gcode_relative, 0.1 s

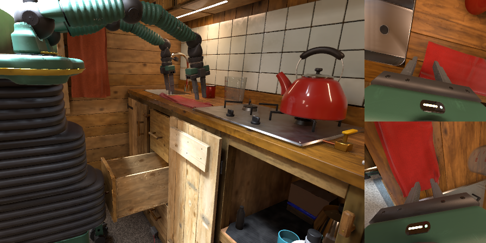R 721 -155 972, 21 2 -98, 97 9 21, 32. L 702 194 970, 16 1 -99, 9 -100 0, 50. Base. Camera 164 -1095 1117, 43 87 -25, 90 -43 4

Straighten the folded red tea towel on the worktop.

T1 G91 G1 X14.8 Y3.3 Z-2.1 A0.5 B-3.4 C0.0 S26.2
